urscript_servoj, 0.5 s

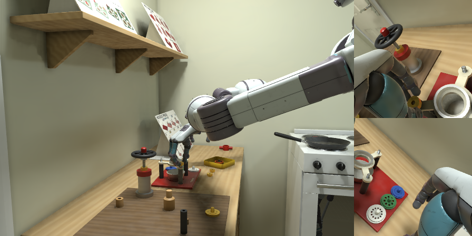R joints 79 66 -72 101 68 -49 16, 728 -358 165, 0 0 -100, 93 38 0, 38, tips 22 18 153, 21 98 155, 8 54 93. L joints 84 7 -83 79 38 -115 127, 732 -78 117, 1 1 -100, -46 -89 -1, 22, tips 21 -35 154, 34 -77 154, 9 -78 153. Torso joints 523. Base. Camera 282 1089 457, 37 -92 -12, -93 -37 -1
servoj([1.3748, 1.1495, -1.2628, 1.7570, 1.1915, -0.8468, 0.2707]) # right
rq_move(174) # right
set_thumb([0.022, 0.018, 0.153]) # right
set_index([0.021, 0.098, 0.155]) # right
set_middle([0.008, 0.054, 0.093]) # right
servoj([1.4610, 0.1218, -1.4419, 1.3831, 0.6607, -1.9990, 2.2173]) # left
rq_move(207) # left
set_thumb([0.021, -0.035, 0.154]) # left
set_index([0.034, -0.077, 0.154]) # left
set_middle([0.009, -0.078, 0.153]) # left
set_torso([0.523])
set_base([0.000, 0.000, 0.0000])

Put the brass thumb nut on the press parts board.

servoj([1.3752, 1.1497, -1.2627, 1.7579, 1.1909, -0.8474, 0.2716]) # right
set_thumb([0.021, 0.018, 0.153]) # right
set_index([0.022, 0.097, 0.155]) # right
servoj([1.4901, 0.1402, -1.4878, 1.4107, 0.6901, -1.9573, 2.1975]) # left
rq_move(179) # left
set_thumb([0.022, -0.030, 0.153]) # left
set_index([0.034, -0.085, 0.154]) # left
set_middle([0.009, -0.085, 0.154]) # left
set_base([0.000, 0.000, 0.0001])
